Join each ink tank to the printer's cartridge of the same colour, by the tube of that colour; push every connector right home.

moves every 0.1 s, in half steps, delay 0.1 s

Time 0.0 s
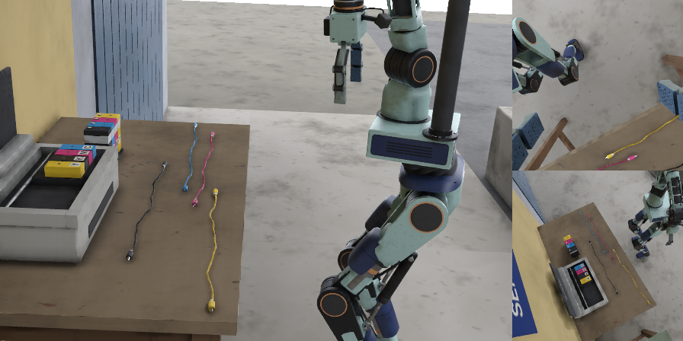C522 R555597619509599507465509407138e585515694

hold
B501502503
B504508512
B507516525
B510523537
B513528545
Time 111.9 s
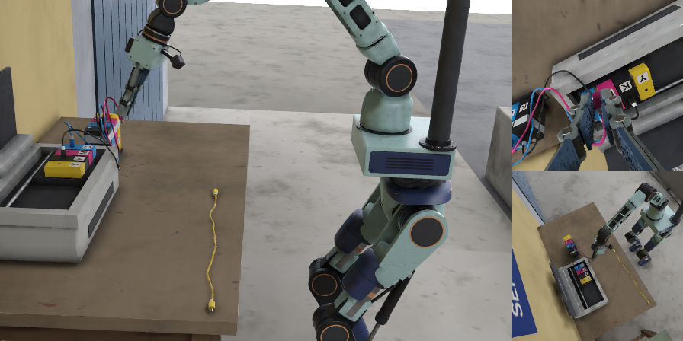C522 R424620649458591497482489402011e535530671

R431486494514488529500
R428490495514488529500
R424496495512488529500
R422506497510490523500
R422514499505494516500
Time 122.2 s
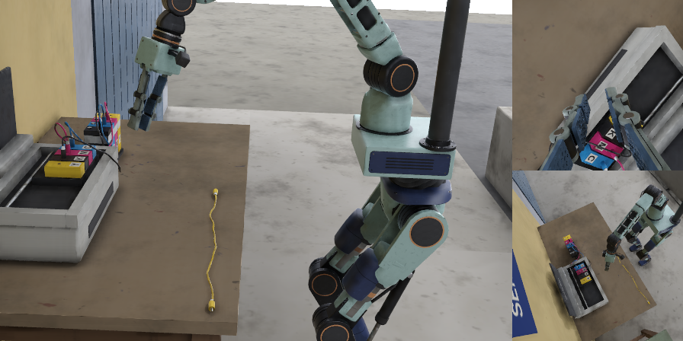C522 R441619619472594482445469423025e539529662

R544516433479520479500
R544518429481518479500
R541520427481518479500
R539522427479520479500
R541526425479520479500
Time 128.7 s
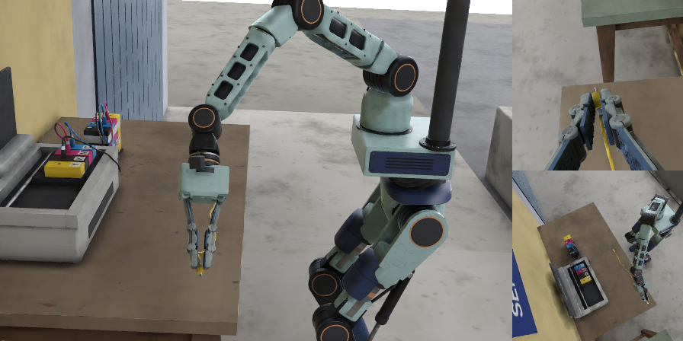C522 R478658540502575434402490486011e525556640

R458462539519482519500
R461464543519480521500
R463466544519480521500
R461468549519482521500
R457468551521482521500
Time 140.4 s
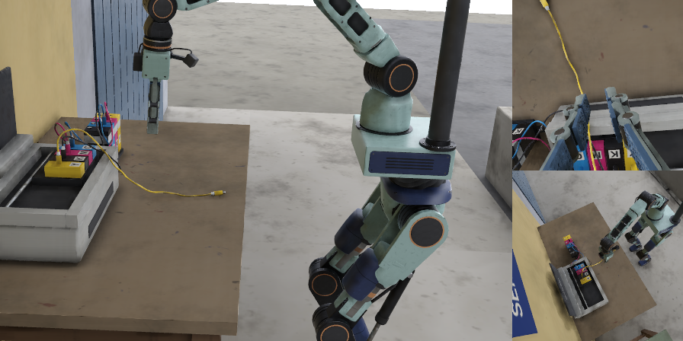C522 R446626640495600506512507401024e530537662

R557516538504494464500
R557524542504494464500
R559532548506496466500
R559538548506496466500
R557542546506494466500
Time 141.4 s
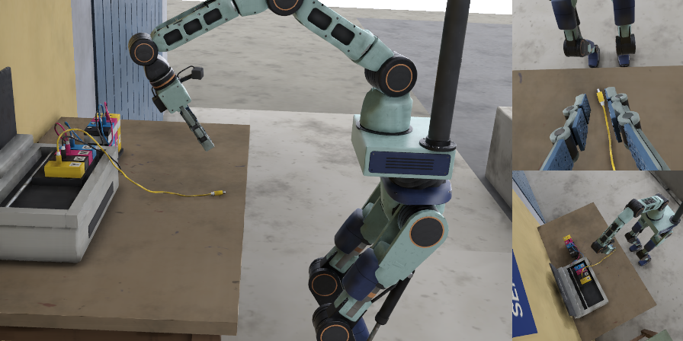C522 R475644663554583517525504403024e516551667

R523564519504494468500
R517566513506496470500
R508576505505498480500
R502580502
R502570500
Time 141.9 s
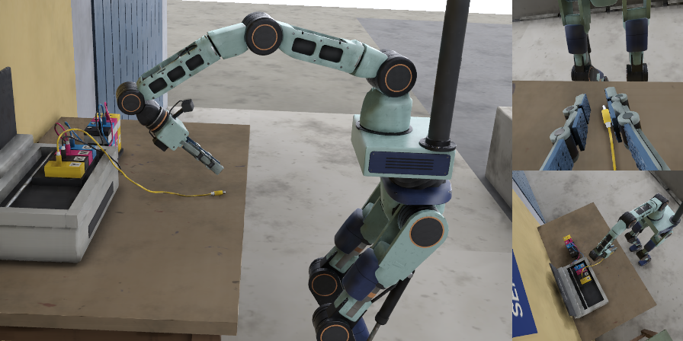C522 R479663667572566522529501404024e505575666

R502552500
R500528500
hold
hold
hold
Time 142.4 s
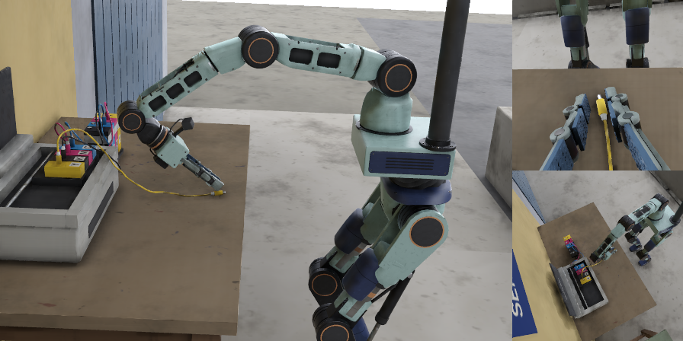C522 R479672667571567522529501404024e504583666

R500504498500498502497
R498508498
R498514498
R500516498
R500514498
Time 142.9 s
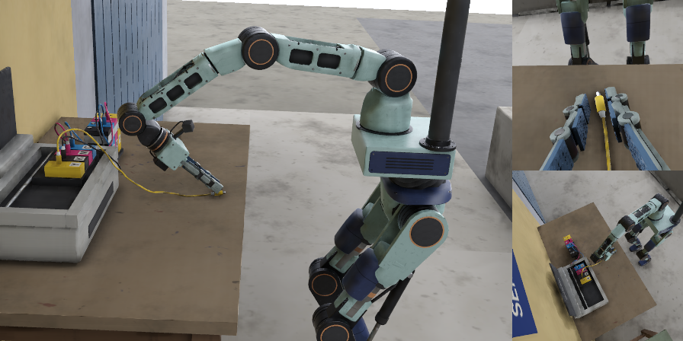C522 R479674666571567522529501404024e503583666

R498510498500498500507
hold
hold
hold
hold
hold
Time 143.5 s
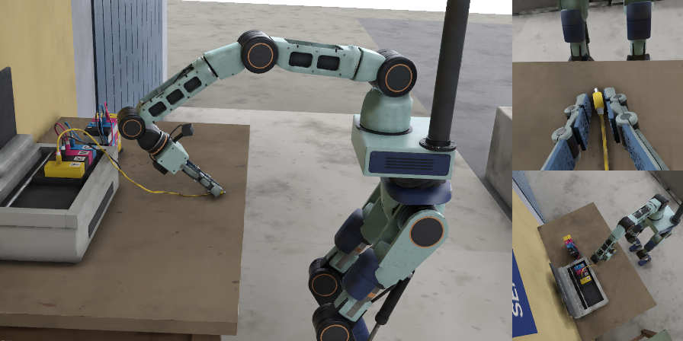C522 R479676666570567523530501405021e503586665

R500502500
hold
R500504500
R500504500
hold
R500502500
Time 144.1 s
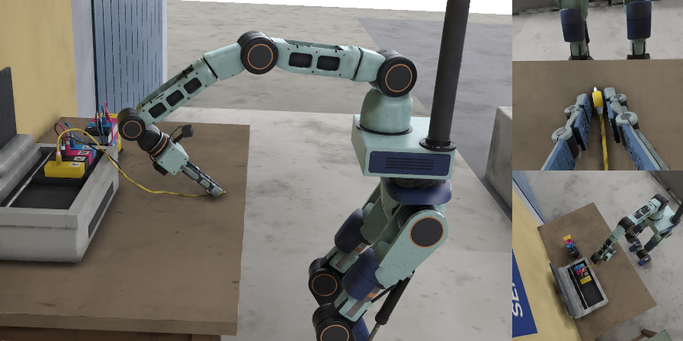C522 R479676666570567523530501405021e503586665

R500504500
hold
R500504500
R500500500
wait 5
R500500500500500500479
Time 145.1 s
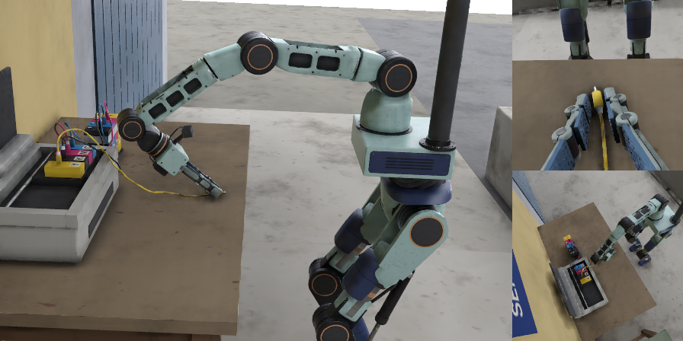C522 R479677666570567523530501405021e503586665

hold
hold
hold
hold
hold
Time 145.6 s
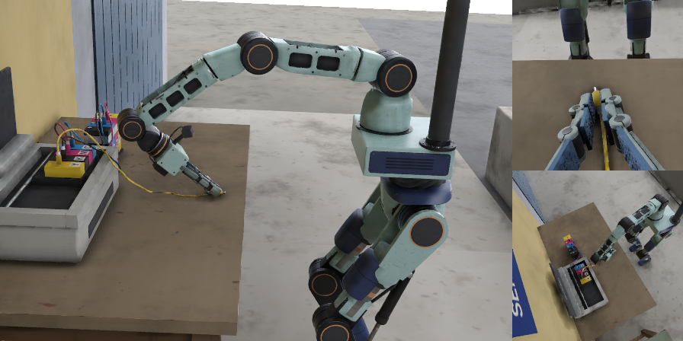C522 R479677666570567523530501405010e503586665

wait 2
R498478500498502506500
R492452499497502512500
R486430497497502518500
R480422497497504522500
R478426501496506526500
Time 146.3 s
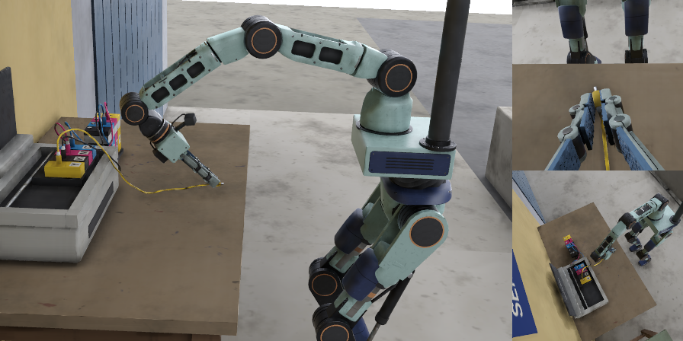C522 R477668666565573521529502404010e506574666

R478434505496506528500
R477444514496504530500
R473448520496504530500
R472450526494506530500
R470454530494506532500
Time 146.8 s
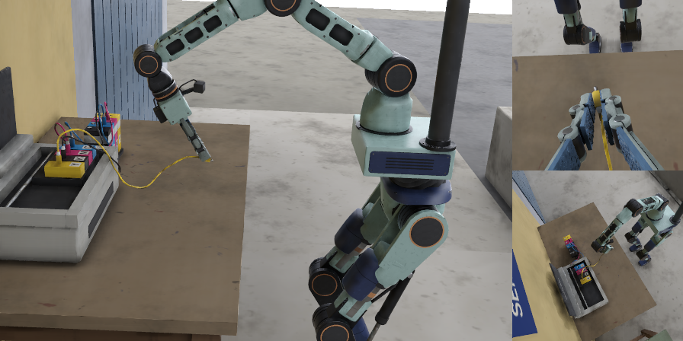C522 R471651668544589515524505403010e517550670

R468458532496504532500
R466460536496504532500
R465462540496506530500
R463464544494506530500
R461470547494504532500
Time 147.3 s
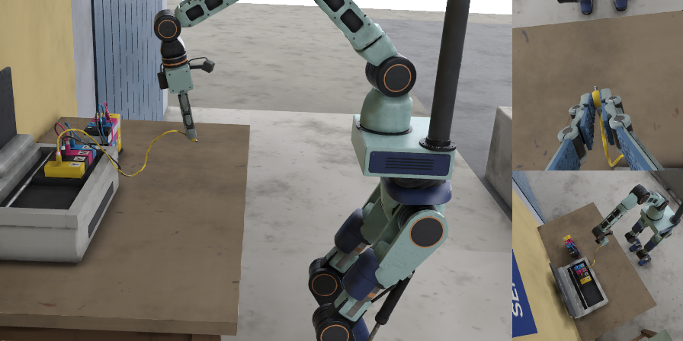C522 R462640677517598510517507402010e529534676

R461476549496504532500
R459478551496506532500
R457478551496506532500
R457484551494506532500
R455490553496504532500
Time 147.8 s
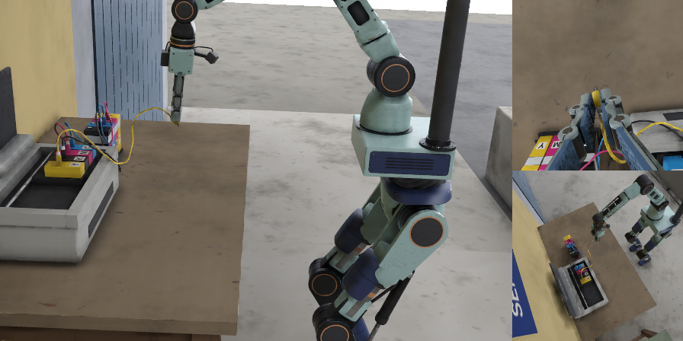C522 R451634691487599505510506401010e538526683

R453496555496504530500
R451500555496506528500
R446502560496506528500
R444502564496504528500
R442500570496504528500
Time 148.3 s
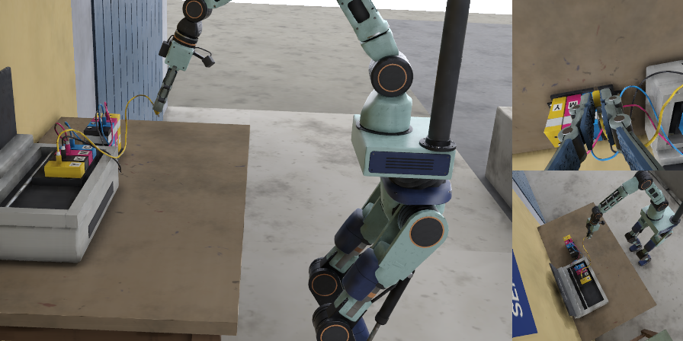C522 R438633706461592502504504400010e540525691

R441500574496504530500
R435502576496504530500
R435502574496504528500
R446500562495504522500
R463502544497502516500
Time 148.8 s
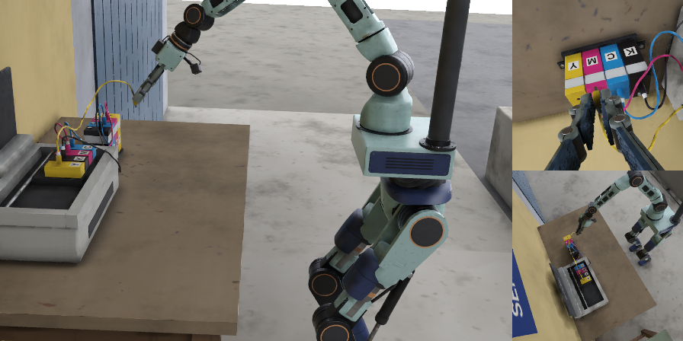C522 R421633726439579501499501400010e537531708

R472506526
R475510518500500504500
R475512512
R475514512
R475514510
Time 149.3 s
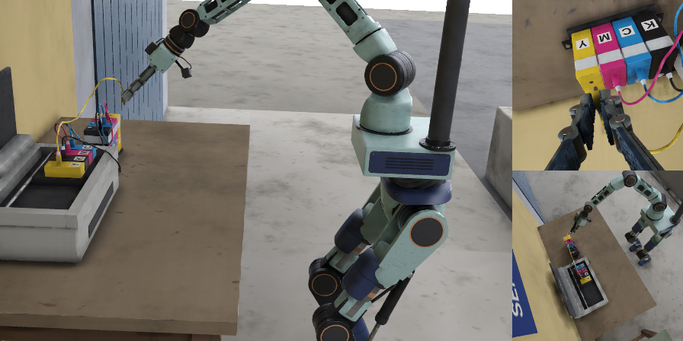C522 R413635734433574501498500400010e533537716

R474512508
R476514506
R476516506
R474516504
R474514500
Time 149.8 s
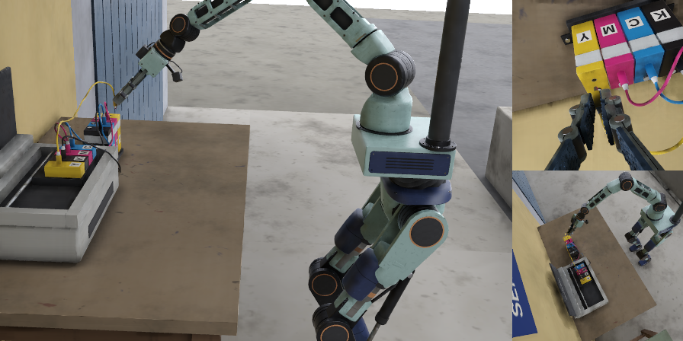C522 R406639736433574501498500400010e527544717

R484508497
hold
hold
R500500502
hold
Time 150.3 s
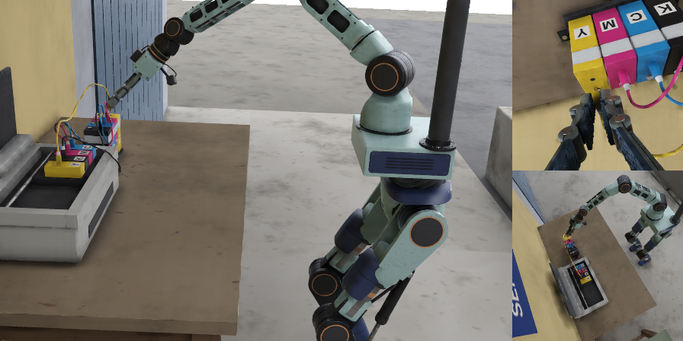C522 R403641736433574501498500400010e524547716

R500502502
R502506502
R504508502
R502508502
R500504502
